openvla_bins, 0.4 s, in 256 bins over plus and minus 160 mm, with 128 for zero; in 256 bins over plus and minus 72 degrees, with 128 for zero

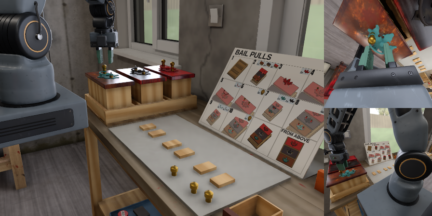R -219 -187 1071, 0 95 32, 100 1 -3, 28. Base. Camera 376, 0 -95 -32

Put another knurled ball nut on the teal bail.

166 146 58 128 85 113 77 128 128 128
